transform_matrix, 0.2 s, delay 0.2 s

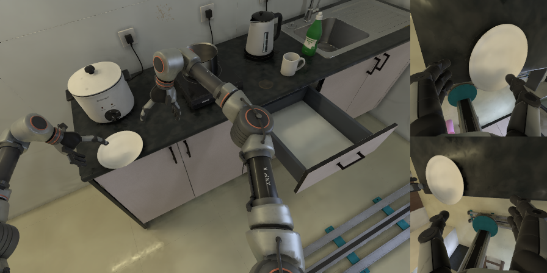R 713 -218 1005, 7 34 -94, 3 -94 -34, 115, tips 0 -67 146, 23 65 147, 0 65 147, -23 65 147. L 757 84 919, 3 -38 -93, -1 -93 38, 104, tips 0 62 145, 23 -60 147, 0 -60 147, -23 -59 147. Base. Camera 93 -172 1605, 58 -20 -79, -44 -89 -9
right matrix: 0.997 0.026 0.068 0.713 0.001 -0.940 0.341 -0.218 0.073 -0.340 -0.938 1.005; gripper: 0.115; thumb: 0.000 -0.067 0.146; index: 0.023 0.065 0.147; middle: 0.000 0.065 0.147; ring: -0.023 0.065 0.147
left matrix: 0.999 -0.012 0.033 0.757 0.001 -0.926 -0.377 0.084 0.035 0.377 -0.926 0.919; gripper: 0.104; thumb: 0.000 0.062 0.145; index: 0.023 -0.060 0.147; middle: 0.000 -0.060 0.147; ring: -0.023 -0.059 0.147
base: 0.000 0.000 0.000

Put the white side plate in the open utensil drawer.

right matrix: 0.998 0.023 0.059 0.727 0.001 -0.937 0.349 -0.187 0.064 -0.348 -0.935 0.985; gripper: 0.088; thumb: 0.000 -0.056 0.145; index: 0.023 0.047 0.147; middle: 0.000 0.047 0.147; ring: -0.023 0.047 0.147
left matrix: 0.999 -0.012 0.033 0.758 0.001 -0.926 -0.377 0.084 0.035 0.377 -0.926 0.919; gripper: 0.079; thumb: 0.000 0.052 0.145; index: 0.023 -0.042 0.147; middle: 0.000 -0.042 0.147; ring: -0.023 -0.040 0.147
